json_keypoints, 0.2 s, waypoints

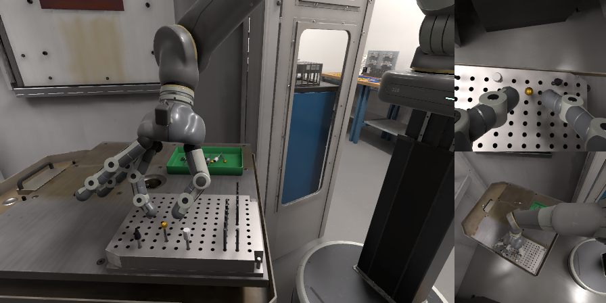R 772 14 107, 28 42 -86, 90 -43 8, 24, tips 0 -25 176, 30 125 157, 0 23 178, -30 125 157. Base. Camera 806 362 359, -36 -84 -41, -92 40 0
{"arm": {"points": [739.0, -36.5, 210.9, 752.2, 23.5, 105.5, 791.7, 4.8, 108.9], "thumb": [0.0, -24.5, 175.6], "index": [30.3, 124.7, 156.8], "middle": [0.0, 22.5, 178.3], "ring": [-30.3, 125.0, 156.5]}, "base": [0.0, 0.0, 0.000]}

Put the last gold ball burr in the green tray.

{"arm": {"points": [739.4, -35.3, 205.8, 752.7, 25.0, 100.6, 792.4, 6.1, 104.0], "thumb": [0.0, -24.7, 175.5], "index": [30.3, 124.0, 157.6], "middle": [0.0, 22.7, 178.2], "ring": [-30.3, 125.1, 156.4]}, "base": [0.1, 0.0, 0.000]}
